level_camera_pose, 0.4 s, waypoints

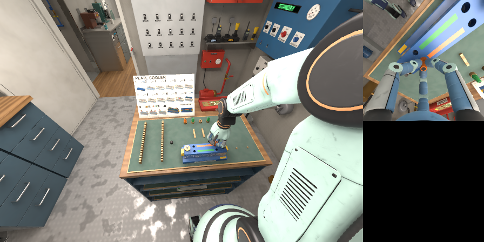R 186 562 342, 0 100 0, -38 0 92, 9, tips 0 -12 146, 11 6 146, -12 6 146. Base. Head -5 49. Camera 680, 0 75 66, 100 0 0
R547641335500600500462500592009t500500500i500500500m500500500 B500500500 E500500

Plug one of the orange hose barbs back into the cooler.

R547640335500600500462500592017t500495500i504503500m496503500
